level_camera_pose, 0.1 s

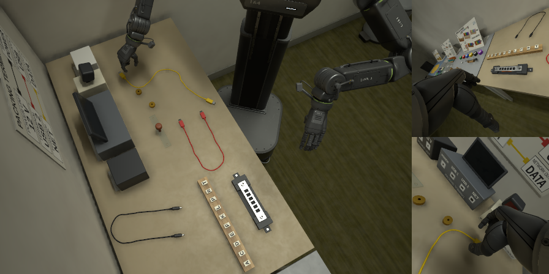R -317 1103 842, 0 100 0, -76 0 -66, 23, tips 13 15 104, 13 64 106, 5 36 63, -8 33 56, -18 33 50. L 338 945 449, 0 100 0, 23 0 97, 81, tips 13 10 103, 18 -89 104, 3 -89 105, -11 -90 102, -24 -88 86. Base. Camera 1198, 1 91 42, 100 -1 0
R421776461500600500424500434023t500500500i500500500m500500500r500500500l500500500 L584736362500600500523500597081t500500500i500500500m500500500r500500500l500500500 B500500500

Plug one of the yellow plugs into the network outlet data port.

R410778464500600500421500438023t499500500l500500499
